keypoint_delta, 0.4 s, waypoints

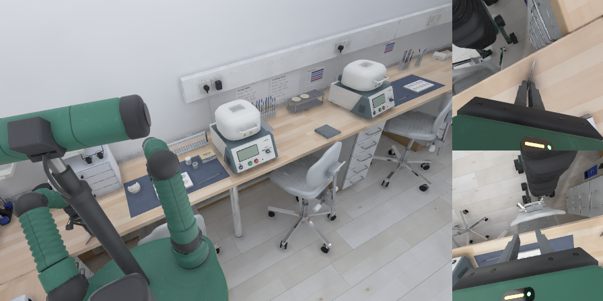R -362 862 798, 0 100 0, -90 0 -43, 40. L -811 1101 738, 0 100 0, -97 0 25, 7. Base. Camera 1115, -6 63 77, 100 10 0

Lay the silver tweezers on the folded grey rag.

R500500500500500500500500500 L500482500505499498496499501 B500500500
